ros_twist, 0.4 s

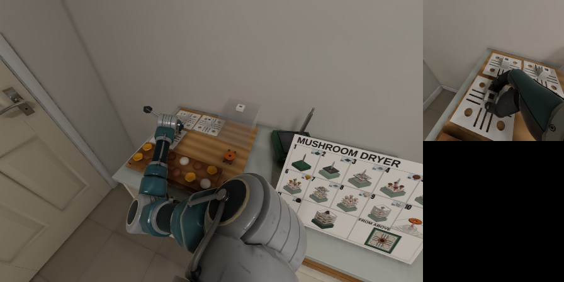R 525 -577 52, 47 -1 -88, -1 -100 0, 25, tips 15 27 125, 24 67 126, 7 66 126, -10 40 66, -21 39 60. Base. Head -68 45. Camera 84 -80 613, 26 -65 -71, -93 -37 0

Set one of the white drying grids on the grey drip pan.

twist: {linear: {x: 0.000, y: -0.001, z: 0.015}, angular: {x: 0.00, y: 0.00, z: 0.00}}
gripper: {position: 0.009}
thumb: {thumb_x: 0.003, thumb_y: 0.038, thumb_z: -0.015}
index: {index_x: -0.003, index_y: -0.012, index_z: -0.007}
middle: {middle_x: -0.002, middle_y: -0.013, middle_z: -0.010}
ring: {ring_x: 0.000, ring_y: 0.000, ring_z: -0.008}
little: {little_x: 0.002, little_y: 0.002, little_z: -0.006}
cmd_vel: {linear: {x: 0.000, y: 0.000}, angular: {z: 0.000}}
head: {pan: 0.00, tilt: 0.00}
